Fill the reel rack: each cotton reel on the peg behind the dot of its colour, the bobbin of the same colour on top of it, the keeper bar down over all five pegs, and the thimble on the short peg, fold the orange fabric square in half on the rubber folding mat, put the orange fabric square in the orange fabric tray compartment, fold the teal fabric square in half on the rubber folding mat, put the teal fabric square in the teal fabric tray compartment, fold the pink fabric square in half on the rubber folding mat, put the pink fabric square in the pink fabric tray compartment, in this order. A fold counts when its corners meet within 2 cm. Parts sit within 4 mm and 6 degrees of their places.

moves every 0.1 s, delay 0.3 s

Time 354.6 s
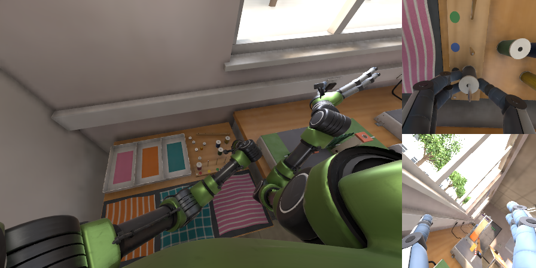C555 R635575367569464562522428434127t500425646i512574647m488574647e569651279 L547682335500600500483500599021t500520645i512480646m488484646e482641266 E490555

hold
Lt500491498i500507498m500506498
Lt500496499i500503499m500503499
Lt500501500i500499500m500499500
Lt500502500i500498500m500498500
Lt500503500i500497500m500497500
Lt500504500i500496500m500496500
Lt500509500i500491500m500488500
Lt500511500i500489500m500486500
hold
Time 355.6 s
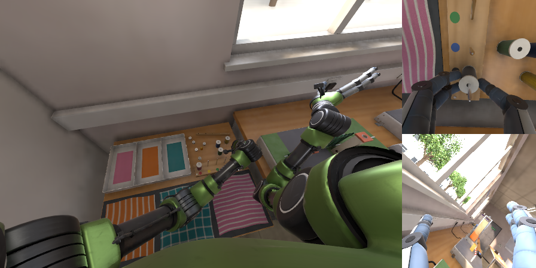C555 R635575367569464562522428434127t500425646i512574647m488574647e569651279 L547682335500600500483500599027t500523645i512477646m488481646e482641266 E490555

hold
Lt500502500m500497500
hold
hold
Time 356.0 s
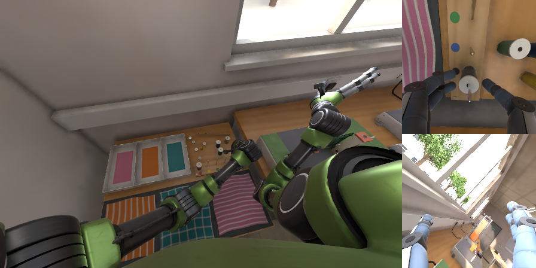C555 R635575367569464562522428434127t500425646i512574647m488574647e569651279 L547682335500600500483500599048t500533645i512468646m488468646e482641266 E490555

L500488499
L500473499
L500459499
L499455498
L499465498
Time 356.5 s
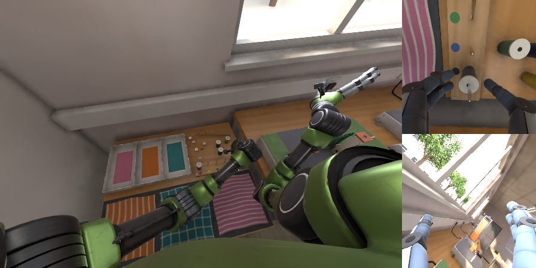C555 R635575367569464562522428434127t500425646i512574647m488574647e569651279 L547681335500600500483500599052t500535645i512466646m488466646e482641266 E490555

L499481498
L499493499
hold
hold
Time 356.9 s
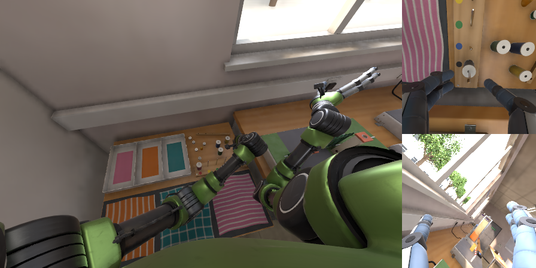C555 R635575367569464562522428434127t500425646i512574647m488574647e569651279 L547666335500600500483500599052t500535645i512466646m488466646e485639268 E490555

L498500505
L498500513
L496500525
L495499534
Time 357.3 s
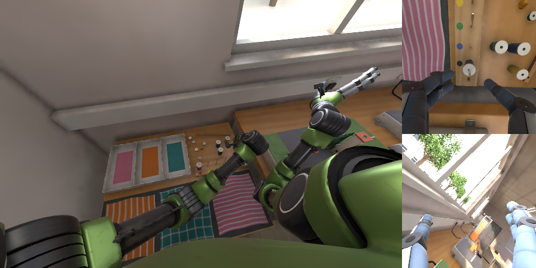C555 R635575367569464562522428434127t500425646i512574647m488574647e569651279 L547665335500600500483500599052t500535645i512466646m488466646e485639268 E490555

L493499540
L493499543
L493499545501499500500
L492499546
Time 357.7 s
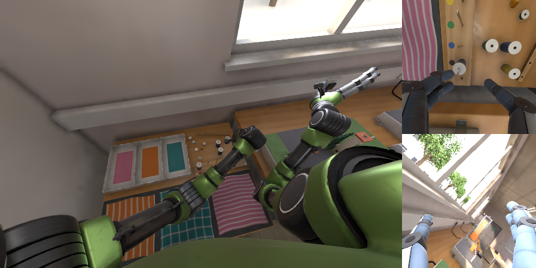C555 R635575367569464562522428434127t500425646i512574647m488574647e569651279 L546666343500600500483500599052t500535645i512466646m488466646e486636273 E490555

L493502545
L493508542
L494521532
L495532521
